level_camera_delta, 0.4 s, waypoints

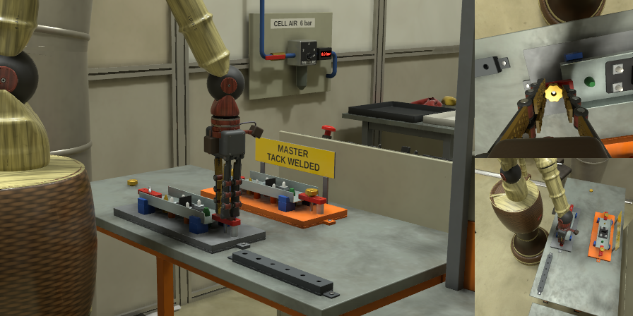R -28 453 1642, -1 100 0, -55 -1 84, 29. Base. Camera 530, 0 20 98, 100 0 0

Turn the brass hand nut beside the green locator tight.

R501499501500500500511
